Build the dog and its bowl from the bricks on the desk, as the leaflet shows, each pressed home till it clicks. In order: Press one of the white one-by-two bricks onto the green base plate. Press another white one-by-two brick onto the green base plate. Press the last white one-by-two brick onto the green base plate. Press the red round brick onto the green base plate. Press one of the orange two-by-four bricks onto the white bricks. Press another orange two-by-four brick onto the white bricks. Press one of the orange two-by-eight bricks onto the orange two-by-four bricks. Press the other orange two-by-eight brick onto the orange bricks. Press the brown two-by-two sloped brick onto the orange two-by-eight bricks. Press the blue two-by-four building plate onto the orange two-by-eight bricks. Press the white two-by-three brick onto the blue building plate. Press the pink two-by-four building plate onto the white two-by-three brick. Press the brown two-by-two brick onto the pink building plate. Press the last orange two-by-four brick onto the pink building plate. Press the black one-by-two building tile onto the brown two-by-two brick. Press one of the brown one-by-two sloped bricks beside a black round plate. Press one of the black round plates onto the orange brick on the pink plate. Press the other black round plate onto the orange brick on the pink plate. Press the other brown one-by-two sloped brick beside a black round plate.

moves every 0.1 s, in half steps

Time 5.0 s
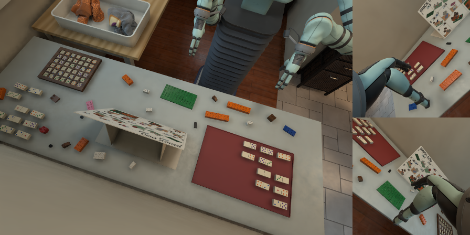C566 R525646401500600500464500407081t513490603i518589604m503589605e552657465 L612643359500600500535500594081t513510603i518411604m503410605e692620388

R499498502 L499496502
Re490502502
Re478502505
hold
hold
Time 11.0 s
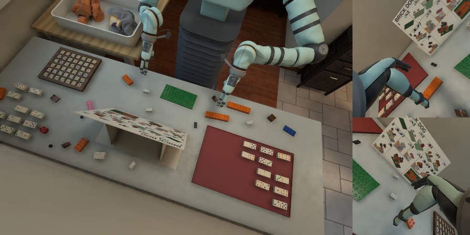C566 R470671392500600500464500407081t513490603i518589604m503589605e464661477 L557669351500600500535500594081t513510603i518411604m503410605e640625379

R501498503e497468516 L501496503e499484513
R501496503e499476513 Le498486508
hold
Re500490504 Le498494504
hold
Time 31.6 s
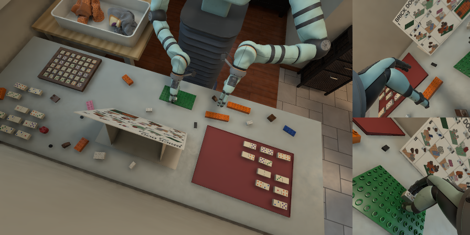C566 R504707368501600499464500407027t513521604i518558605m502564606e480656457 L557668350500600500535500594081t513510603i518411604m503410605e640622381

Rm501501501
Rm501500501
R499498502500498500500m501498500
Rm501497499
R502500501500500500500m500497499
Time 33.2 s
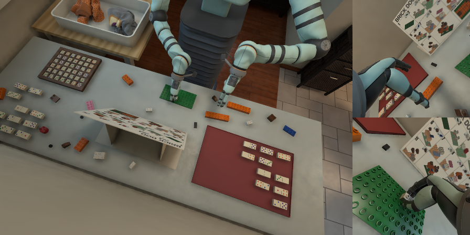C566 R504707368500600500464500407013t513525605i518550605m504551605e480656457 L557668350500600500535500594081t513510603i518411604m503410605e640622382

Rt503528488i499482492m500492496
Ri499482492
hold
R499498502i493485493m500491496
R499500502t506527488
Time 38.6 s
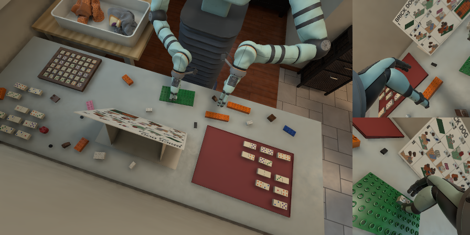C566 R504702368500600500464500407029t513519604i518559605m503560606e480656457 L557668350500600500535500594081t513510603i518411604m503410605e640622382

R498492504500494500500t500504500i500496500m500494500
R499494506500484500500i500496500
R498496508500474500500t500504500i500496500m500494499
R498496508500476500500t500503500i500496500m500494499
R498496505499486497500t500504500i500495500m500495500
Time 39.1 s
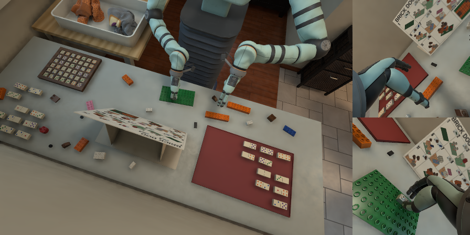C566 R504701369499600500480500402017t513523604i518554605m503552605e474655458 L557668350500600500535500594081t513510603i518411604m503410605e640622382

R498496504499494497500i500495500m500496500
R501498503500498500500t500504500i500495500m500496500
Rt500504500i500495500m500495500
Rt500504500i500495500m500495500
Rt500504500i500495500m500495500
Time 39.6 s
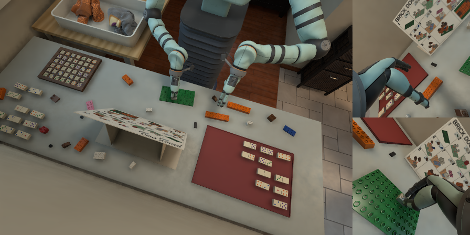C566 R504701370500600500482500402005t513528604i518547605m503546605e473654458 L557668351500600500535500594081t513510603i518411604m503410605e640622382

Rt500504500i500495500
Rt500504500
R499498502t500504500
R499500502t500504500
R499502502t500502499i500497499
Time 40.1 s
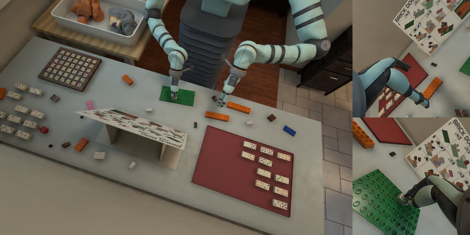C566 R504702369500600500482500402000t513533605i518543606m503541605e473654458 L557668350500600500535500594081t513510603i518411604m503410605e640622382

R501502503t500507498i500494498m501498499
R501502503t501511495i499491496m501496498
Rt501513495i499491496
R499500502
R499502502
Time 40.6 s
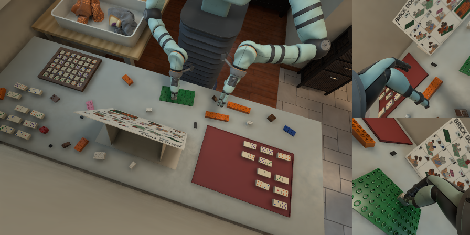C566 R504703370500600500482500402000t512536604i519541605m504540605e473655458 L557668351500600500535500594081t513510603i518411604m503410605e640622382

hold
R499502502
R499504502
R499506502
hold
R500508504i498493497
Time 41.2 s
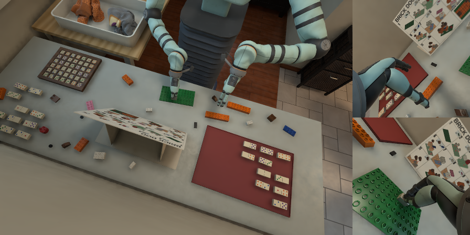C566 R504703369500600499482499402000t512536604i519540605m504540604e473654458 L557668351500600500535500594081t513510603i518411604m503410605e640622382

hold
R498510504
hold
R497512503
R497514503
R498514505
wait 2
R498504505
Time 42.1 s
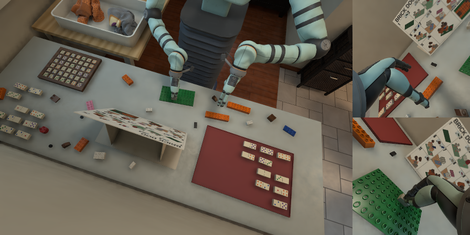C566 R504703369500600499482499402000t511535604i518539604m504540604e473654458 L557668351500600500535500594081t513510603i518411604m503410605e640622381

R496492505t502505498i500501500m500503500
R486474496502498501500t502492500i501514502m499514501e484492493
R476460489500494500500t501482501i501519501m500518502
R454472475500490500500t501482501i500517500m500515500
R435492464500488500500i499511499m500510500
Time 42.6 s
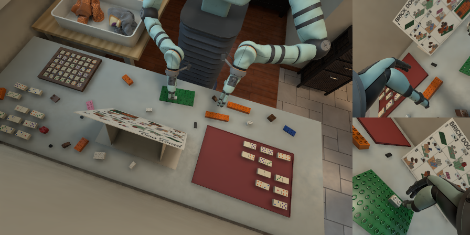C566 R498698366500600500487500401022t513522604i519557606m504556606e468652456 L557668350500600500535500594081t513510603i518411604m503410605e640622381

R427500458500488500500t500495500
R425502457500486500500
R425502457500486500500
R427502458500486500500
R435504464500488500500
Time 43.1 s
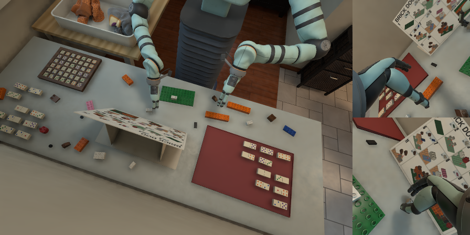C566 R478699354500600501500501400032t513517604i518562605m503561605e457642446 L557668350500600500535500594081t513510603i518411604m503410605e640622382

R445508471500490500500
R464512482
R485514493
hold
R501500503
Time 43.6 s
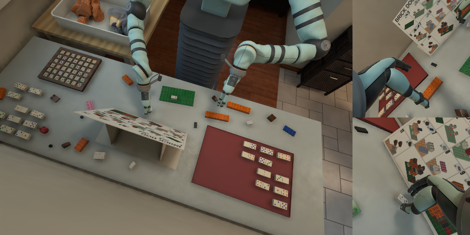C566 R470703349500600501504501400032t513517604i517562605m503561605e456638441 L557668350500600500535500594081t513510603i518411604m503410605e640622382

R501498503500498500500
hold
hold
R501502503
R501508503498500499500
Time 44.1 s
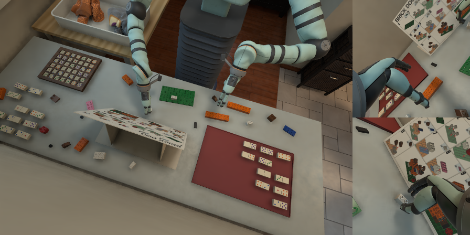C566 R470703349500600501505501400032t513517604i517562605m503561605e456638441 L557668350500600500535500594081t513510603i518411604m503410605e640622382

R501516503
R502522501
R502518501
R501510503498500499500
R501504503
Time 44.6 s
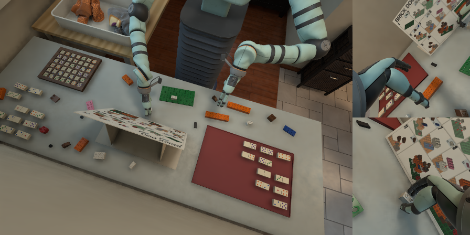C566 R470709349500600500505500400032t513517604i517562605m503561605e459639440 L557668350500600500535500594081t513510603i518411604m503410605e640622382

hold
hold
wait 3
R501494503
hold
hold
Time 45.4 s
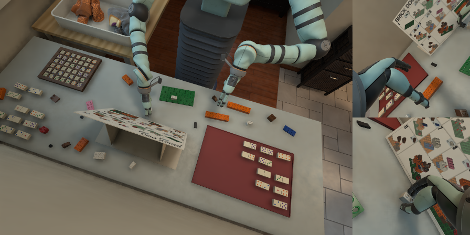C566 R470709349501600500505500400032t513517604i517562605m503561605e459639441 L557668351500600500535500594081t513510603i518411604m503410605e640622382

hold
Rt500506500i500495500m500495500
hold
Ri500495500m500494500
Rt500504500i500495500m500494500
Rt500504500i500495500m500494500
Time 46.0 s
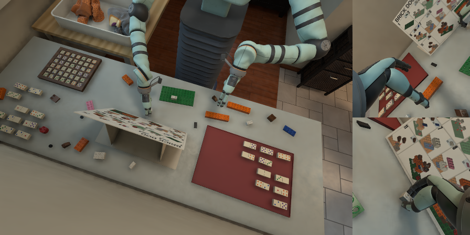C566 R470709349501600500505500400018t513524605i517555605m503554606e459639441 L557668351500600500535500594081t513510603i518411604m503410605e640622382

Rt500504500i500495500m500494500
Rt500504500i500495500m500494500
Rt500499500i500495500m500499500
Rt500503499i500498499m500498499
Rt500511497i500495498m500497498
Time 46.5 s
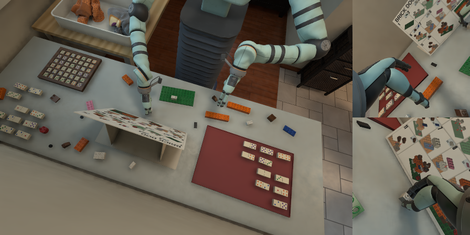C566 R470709349501600500505500400013t513525605i518550605m503550606e459639441 L557668351500600500535500594081t513510603i518411604m503410605e640622382

Rt501517495i500493497m500495498
Rt501518494i500491497m500494497
Ri499490496m501493497
R501492503
R501482503
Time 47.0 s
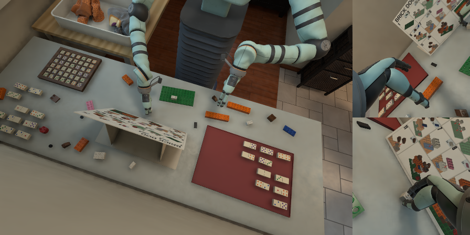C566 R470708349501600500505500400010t513527604i517550605m504550606e459639441 L557668350500600500535500594081t513510603i518411604m503410605e640622382

R501464503m500493497
R503446503
R518448515500502500500
R535464534500506500500
R551482547500506500500
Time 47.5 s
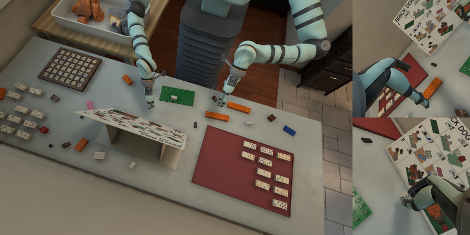C566 R476697354500600499502499400010t513527604i517550605m504549606e455640446 L557668350500600500535500594081t513510603i518411604m503410605e640622382

R560492552502506501500e508526535
R562496552503508499500
R562496552501508498500
R563496555500508500500
R563496555500508500500
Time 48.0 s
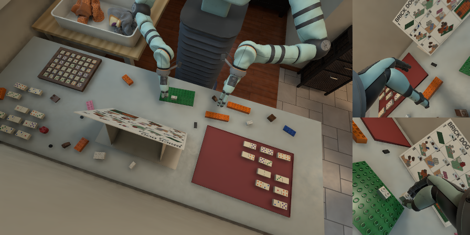C566 R493697368500600500495500400010t513527604i517550605m504549606e460648457 L557668350500600500535500594081t513510603i518411604m503410605e640622381

R561496554501508498500
R559496553503508499500
R548508544502506501500
R531530528e519510515
R517538516500502500500
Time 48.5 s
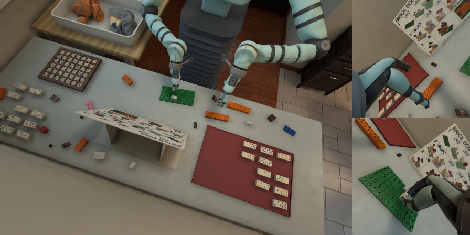C566 R506701379501600501489501401010t513527604i517550605m504549606e468655465 L557668351500600500535500594081t513510603i518411604m503410605e640622381

R506532507
R501518503
R499506502
hold
hold
hold
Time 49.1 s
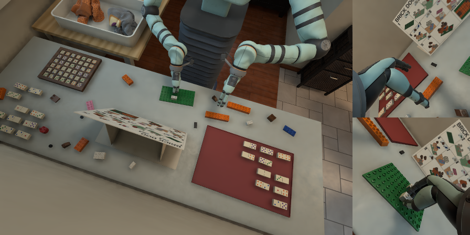C566 R506705380501600501489501401010t513527604i517550605m504549606e469655466 L557668351500600500535500594081t513510603i518411604m503410605e640622382

R498500504499498502500
R498502505497496501500
R498504505497496501500
R498504504497498503500
hold
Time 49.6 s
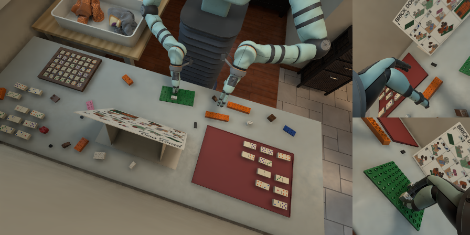C566 R505706380499600499491498400010t513527604i517550605m504549606e469655467 L557668351500600500535500594081t513510603i518411604m503410605e640622382

hold
hold
R499498502
R499500502
hold
R499502502
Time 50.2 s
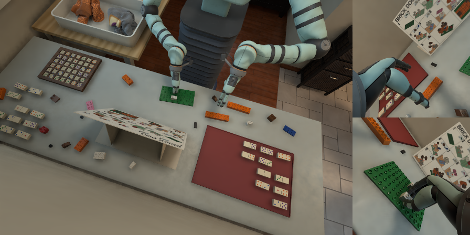C566 R505706380499600498491498400010t513527604i517550605m504549606e469655467 L557668351500600500535500594081t513510603i518411604m503410605e640622382

hold
R499502502
R499504502
R501504503
hold
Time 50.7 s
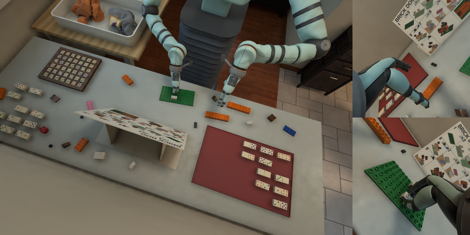C566 R506707380499600498491498400010t513527604i517550605m504549605e469655467 L557668351500600500535500594081t513510603i518411604m503410605e640622382

R499504502
hold
R499506502
hold
R499508502
hold
R499510502i500492498m500494498
hold
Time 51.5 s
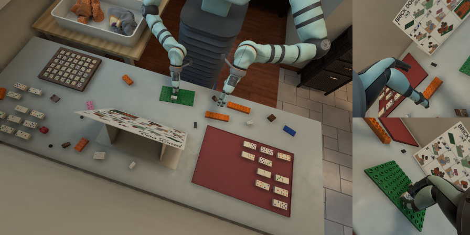C566 R506708380499600498491498400010t513526604i517550605m503549605e469655466 L557668351500600500535500594081t513510603i518411604m503410605e640622382

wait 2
R499504502t501509498i500496499m500497499
R499500502t501500500i500500499m500499500
R501500503t500499500i500501500m500501500
Rt500499500i500502500m500502500
Rt500498499i500502500m500502499
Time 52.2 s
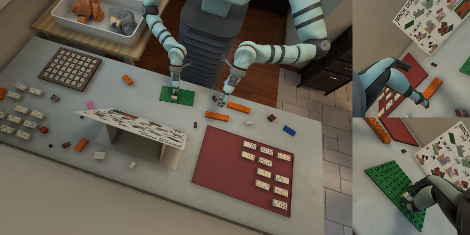C566 R506708380499600498491498400014t513525605i517551605m503550605e469655467 L557668350500600500535500594081t513510603i518411604m503410605e640622382

Rt500498500i500503500m500503500
Rt500493500i500508500m500509500
R499498502t500495500i500510500
Rt500495500i501509500
R499496502t500499500i501506500m501504500 L502498501t500498501i500502501m500503500
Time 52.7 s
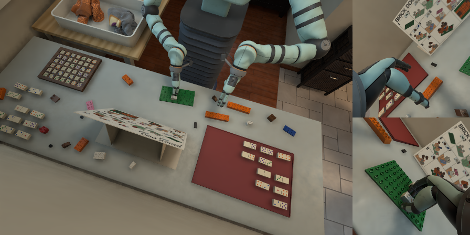C566 R506708380499600498491498400029t513519604i517561605m503559605e469655467 L557668351500600500535500594081t513510603i518411604m503410605e640622382

R499488502i500500501 L509502500500496500500t500492501i500508501m500508500
R499474502i500497500m500501500 L521508497500492500500t500489501i500511501m500512500
R499452502m500499500e489496495 L541520488500484500500t500487500i500512500m500512500
R494438504500498500500i500498500 L559530481500478500500t500489500i500511500m500512500
R473444507502494501500m500499500 L572534478498474499500t500488500i500511500m500512500
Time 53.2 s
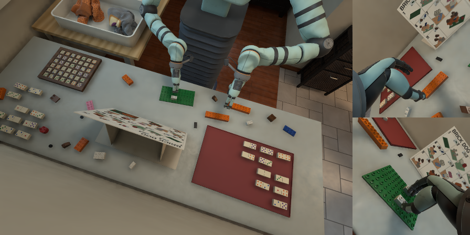C566 R505699380499600498492498400029t513519604i518560605m504560605e467655467 L566673347500600500525500597057t513496604i518426605m503426605e645622385

R447460511502492501500 L576536478498472499500t500487500i500512500m500512500
R430472514500488500500 L577540476500470500500t500494500i500502500m500501500
R420478516501486498500 L575540475500470500500t501481497i500510499m500505499e526496521
R418480515501488498500 L577536476498472499500t500498500i500503500m500504500
R421480514500488500500 L577536476498472499500t500492498i500508498m500505499
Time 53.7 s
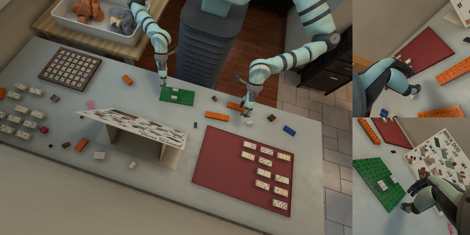C566 R486691384500600499502499400029t513519604i518560605m504560605e450646472 L587684340500600500497500600027t513478604i518439605m504437605e654621392

R421478514502486501500 L579538477498470499500t499505501i500499500m500502500
R421480514503488499500 L576538478501472498500
R425480514501488498500 L559544481500478500500
R432480513500488500500 L541548488498484499500
R449486510500492500500 L520540496e490514502
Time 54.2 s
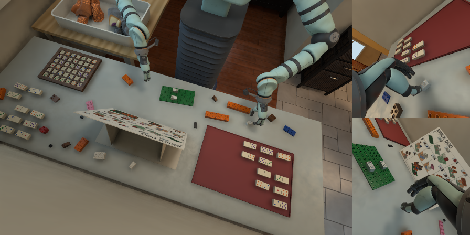C566 R466686387500600500515500401029t513519604i518560605m504560605e435632478 L605697334500600500475500597031t512482605i518438605m504438605e656624396

R468492507 L504526502
R485494504 L499512502
R497496503
R501498503500498500500
hold
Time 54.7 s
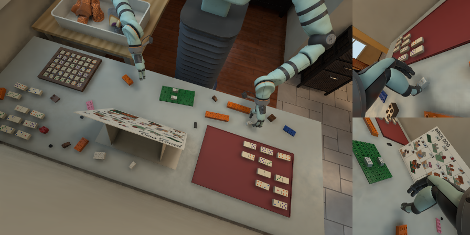C566 R462685388500600500516500401029t513519604i518560605m504560605e433629479 L606701334500600500474500597031t512482605i518438605m504438605e655625396

R501498503500500500500
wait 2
R500496500
L501496503
L501494503
R501498503
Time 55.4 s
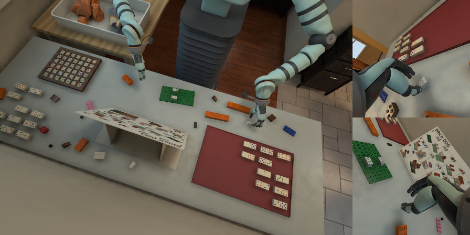C566 R462685388500600500516500401029t513519604i518560605m504560605e433629479 L606701334500600500474500597031t512482605i518438605m504438605e655625396

hold
hold
L499504502
L499512502
L497522501
